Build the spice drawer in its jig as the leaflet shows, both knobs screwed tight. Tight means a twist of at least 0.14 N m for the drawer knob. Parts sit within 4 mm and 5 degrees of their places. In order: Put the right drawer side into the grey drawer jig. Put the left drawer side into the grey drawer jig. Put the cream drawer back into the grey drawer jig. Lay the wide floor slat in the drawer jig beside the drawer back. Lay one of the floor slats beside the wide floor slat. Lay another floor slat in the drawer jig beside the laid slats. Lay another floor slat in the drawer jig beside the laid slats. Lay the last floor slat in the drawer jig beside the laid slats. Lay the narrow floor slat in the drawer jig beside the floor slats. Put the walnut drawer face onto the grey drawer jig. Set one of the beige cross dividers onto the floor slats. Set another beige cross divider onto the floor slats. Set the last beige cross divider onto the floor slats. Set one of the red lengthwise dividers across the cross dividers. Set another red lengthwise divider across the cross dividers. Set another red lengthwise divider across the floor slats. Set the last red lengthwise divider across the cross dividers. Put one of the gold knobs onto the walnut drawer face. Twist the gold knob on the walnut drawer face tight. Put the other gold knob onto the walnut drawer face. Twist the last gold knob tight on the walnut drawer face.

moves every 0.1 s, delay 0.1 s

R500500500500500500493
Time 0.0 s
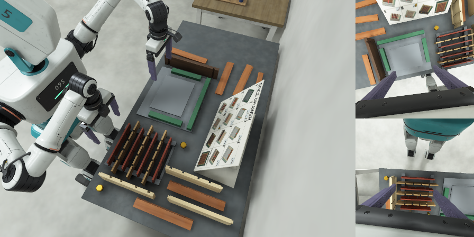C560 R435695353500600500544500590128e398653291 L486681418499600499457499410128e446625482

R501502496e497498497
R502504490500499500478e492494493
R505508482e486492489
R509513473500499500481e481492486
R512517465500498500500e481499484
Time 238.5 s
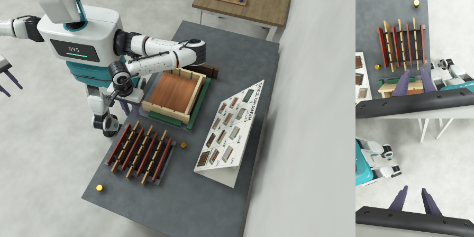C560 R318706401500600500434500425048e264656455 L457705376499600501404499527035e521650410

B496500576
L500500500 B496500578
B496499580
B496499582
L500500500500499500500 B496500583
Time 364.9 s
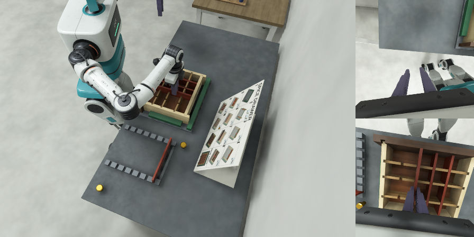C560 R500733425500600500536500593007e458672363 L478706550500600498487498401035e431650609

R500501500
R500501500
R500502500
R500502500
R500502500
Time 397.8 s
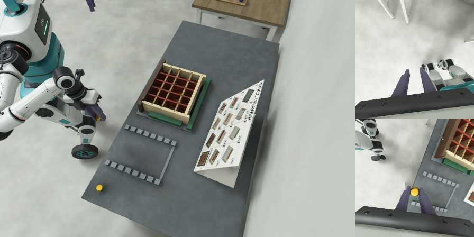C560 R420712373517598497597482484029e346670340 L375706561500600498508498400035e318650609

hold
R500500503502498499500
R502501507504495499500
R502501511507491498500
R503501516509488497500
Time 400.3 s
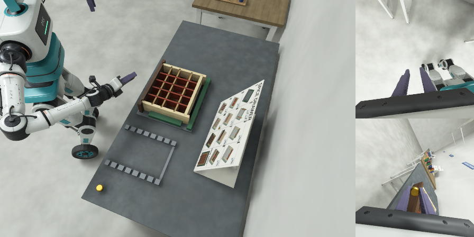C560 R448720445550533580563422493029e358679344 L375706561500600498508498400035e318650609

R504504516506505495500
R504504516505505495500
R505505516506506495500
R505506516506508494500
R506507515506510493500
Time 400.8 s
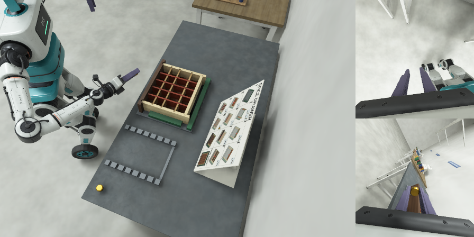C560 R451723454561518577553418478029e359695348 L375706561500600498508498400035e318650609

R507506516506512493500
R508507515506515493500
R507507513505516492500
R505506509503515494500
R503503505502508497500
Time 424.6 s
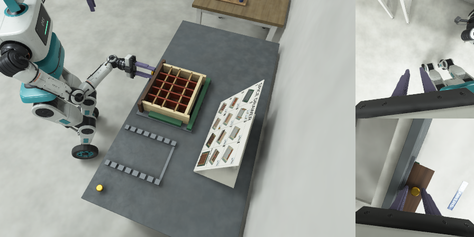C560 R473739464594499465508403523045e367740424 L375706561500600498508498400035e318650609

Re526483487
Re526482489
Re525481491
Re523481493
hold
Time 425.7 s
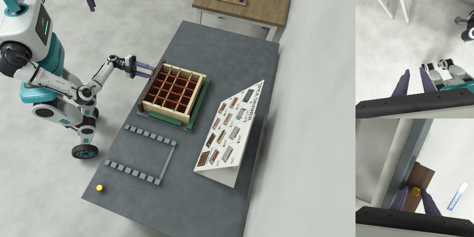C560 R473739464594499465511406532045e385728417 L375706561500600498508498400035e318650609

R500500500471500511500
R500500500471500511500
R501500500472500511500
R501500500472500511500
R500500500472500511500
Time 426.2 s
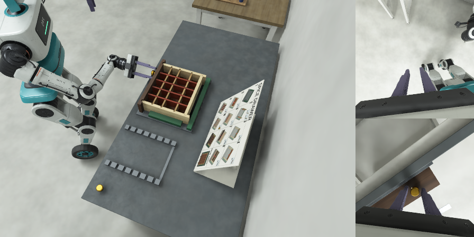C560 R473739464594500465528440575045e387725416 L375706561500600498508498400035e318650609

R500500500471500511500
R500500500471500511500
R500499500472500511500
R500500500472500511500
R500500500472500511500
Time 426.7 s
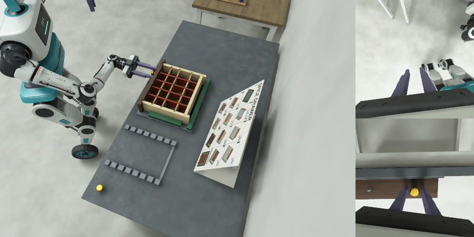C560 R473740464594500466534488593045e390722416 L375706561500600498508498400035e318650609

R500500499471500511500
R500500500471500510500
R500500500472500510500
R500500501472500511500
R500500500472501511500
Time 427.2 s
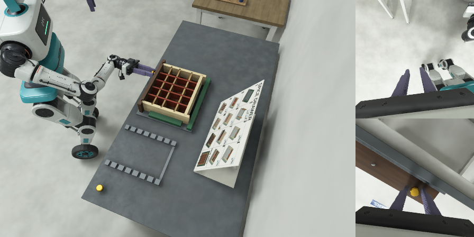C560 R473740463594499466531544584045e392719416 L375706561500600498508498400035e318650609

R500500500471501511500
R500500500471500511500
R500499500472500511500
R500500500472500511500
R500500500472500511500
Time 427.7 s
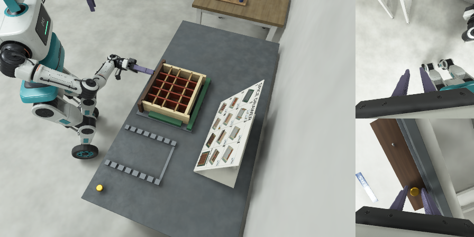C560 R473740463594500466516589543045e396714417 L375706561500600498508498400035e318650609

R500500500471500511500
R500500500471500511500
R500500500472500511500
R501500500472500511500
R500500500480500508500
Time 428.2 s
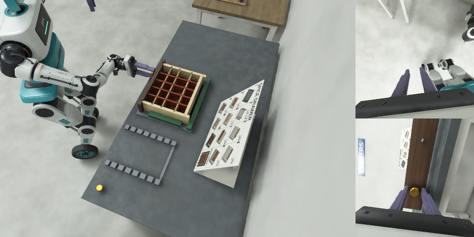C560 R472740462594500466498600495045e398710418 L375706561500600498508498400035e318650609

R500500500
hold
hold
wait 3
R500500501500500500497
hold
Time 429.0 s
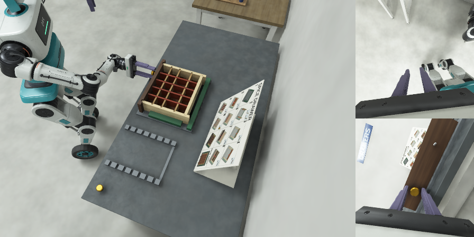C560 R473740462594501466491597478045e399709418 L375706561500600498508498400035e318650609

hold
R500501499
R500500499500500500497
hold
R500500500500500500497
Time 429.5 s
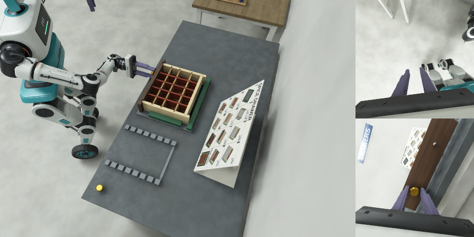C560 R472740462594501466491597478039e399709418 L375706561500600498508498400035e318650609

hold
R500500500500500500497
hold
R500500500500500500497
hold
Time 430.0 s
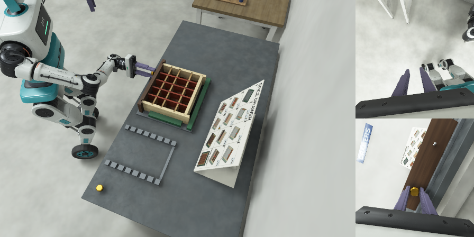C560 R472740462594501466491597478033e399709418 L375706561500600498508498400035e318650609

R500500500500500500497
hold
R500500500500500500497
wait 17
R500500500501500499500
R500500500507500497500
R500500500512500495500
R500500500514500495500
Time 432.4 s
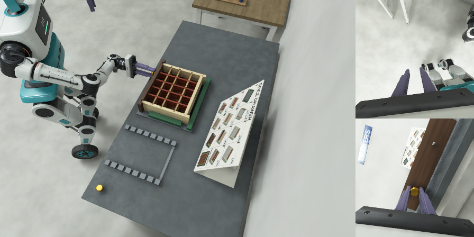C560 R472740462594500466493598482029e398709418 L375706561500600498508498400035e318650609

R500500500515500495500
R500500500515500494500
R500500500514500494500
R500500500514500495500
R500500500514500495500
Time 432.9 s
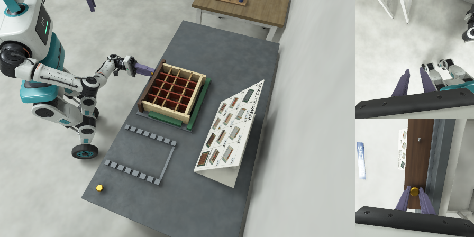C560 R473740462594500466504599512029e396713417 L375706561500600498508498400035e318650609

R500500500514500495500
R500500500514500494500
R500500500514500494500
R500500500514500495500
R500500500515500495500
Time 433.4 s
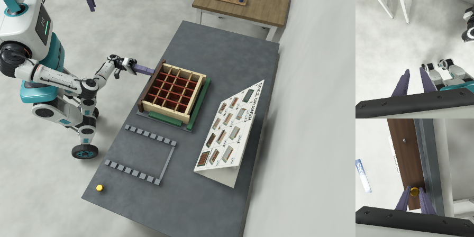C560 R473740463594500466514592538029e394716416 L375706561500600498508498400035e318650609

R500500500515500495500
R500500500514500495500
R500500500514500494500
R500500500514500494500
R500500500512500496500
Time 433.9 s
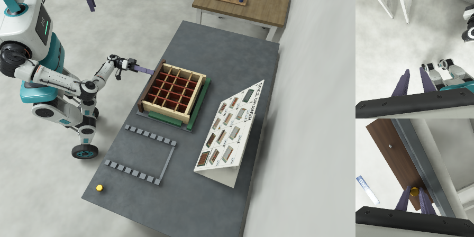C560 R473740463594500466522578559029e393718416 L375706561500600498508498400035e318650609

R500500500507500498500
hold
hold
R500500500505500498500
R500500500518500493500
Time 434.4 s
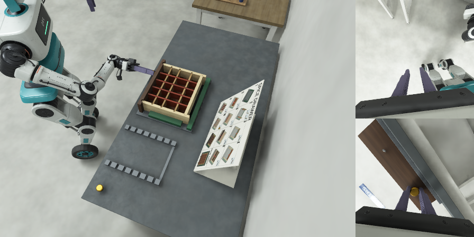C560 R473740463594500466525570568029e392719416 L375706561500600498508498400035e318650609

R500500500530500489500
R500500500535500487500
R500500500536500486500
R500500500536500486500
R500500500536500487500
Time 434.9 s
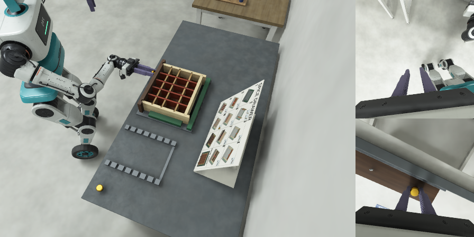C560 R473740464594499466534521592029e388724416 L375706561500600498508498400035e318650609

R500500500536500487500
R500500500536500486500
R500500500536500486500
R500500500536500487500
R500500500536500487500
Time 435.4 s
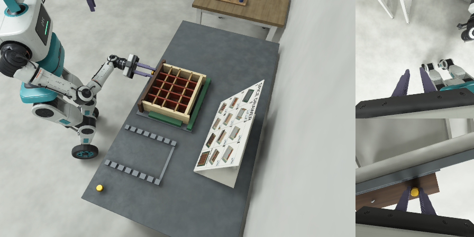C560 R473739464594499465530450582029e382730417 L375706561500600498508498400035e318650609

R500500500531500488500
R500500500518500493500
hold
hold
R500500500500500500516
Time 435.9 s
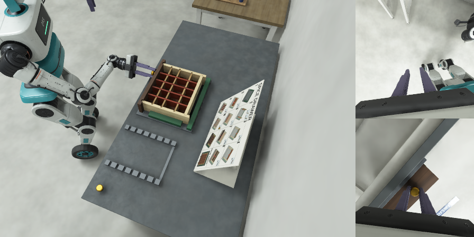C560 R473739464594500465519417552029e379733418 L375706561500600498508498400035e318650609

hold
hold
hold
hold
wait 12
R500500500496500501500
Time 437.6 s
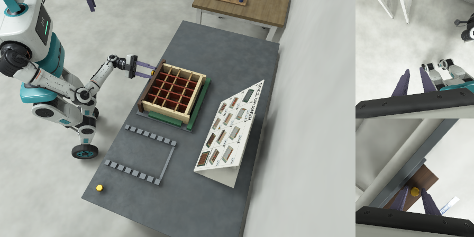C560 R473739464594500465519417552045e379733418 L375706561500600498508498400035e318650609

R500500500486500505500
R500500500476500509500
R500500500472500511500
R500500500471500512500
R500500500471500511500
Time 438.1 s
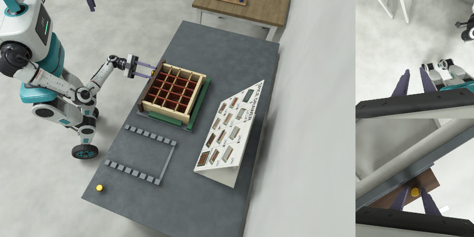C560 R473739464594499465527439575045e380732417 L375706561500600498508498400035e318650609

R500500500472500511500
R500500500472500511500
R500500500471500511500
R500500500471500511500
R500500500472500511500
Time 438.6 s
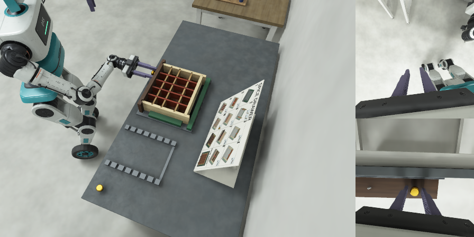C560 R473740464594500466534493594045e383729416 L375706561500600498508498400035e318650609

R500499500472500511500
R500500500471500511500
R500501501471500511500
R501500500472501510500
R500500500472500510500
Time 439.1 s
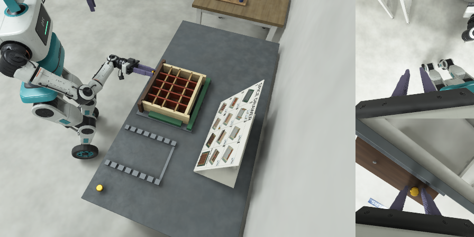C560 R473740463594500466530549582045e386726416 L375706561500600498508498400035e318650609

R500500500472500511500
R500500500471500511500
R500500500471500511500
R500500499472500511500
R500500500472500511500
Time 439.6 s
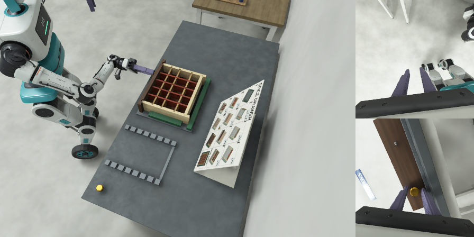C560 R473740463594500466516589543045e389723416 L375706561500600498508498400035e318650609

R500500500471500511500
R500500500471501511500
R500500499472501511500
R500500500472500511500
R500500500472500511500
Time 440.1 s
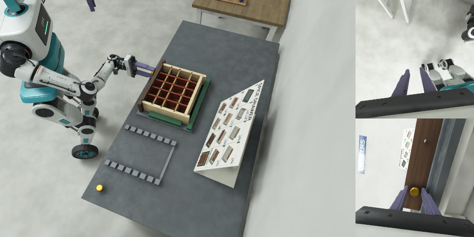C560 R473740462594500465496599490045e392719416 L375706561500600498508498400035e318650609

R500500500472500511500
R500500500475500510500
R500500500486500505500
R501500500496500501500
R500500501
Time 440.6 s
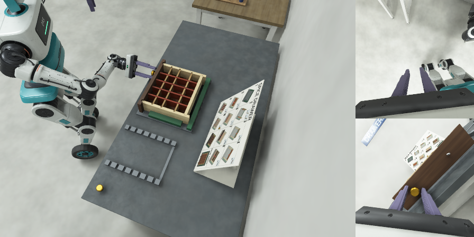C560 R473739462594500465480583448045e395716417 L375706561500600498508498400035e318650609

hold
R500500500
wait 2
R500500500500500500497
R500500501
hold
R500500500500500500497
